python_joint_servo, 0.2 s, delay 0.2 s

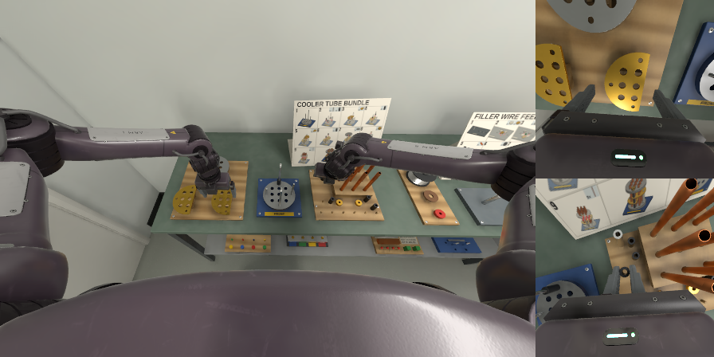R joints 84 48 -111 100 -51 -31 -34, 548 -236 951, 43 -8 -90, -19 -98 0, 17. L joints 92 37 -120 96 -60 -1 -33, 470 190 936, 0 0 -100, -2 -100 0, 106. Torso joints 863. Base. Head 0 56. Camera 128 -1 1562, 55 0 -83, 0 -100 0
right.servo_j([1.459, 0.846, -1.935, 1.739, -0.883, -0.539, -0.597])
right.gripper.move(0.017)
left.servo_j([1.602, 0.653, -2.101, 1.670, -1.055, -0.023, -0.582])
left.gripper.move(0.106)
torso.move(0.863)
base.move(0.000, 0.000, 0.000)
head.move(-0.002, 0.978)

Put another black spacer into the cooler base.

right.servo_j([1.530, 0.672, -1.853, 1.811, -1.171, -0.550, -0.237])
right.gripper.move(0.010)
left.servo_j([1.598, 0.650, -2.103, 1.664, -1.051, -0.023, -0.585])
torso.move(0.865)
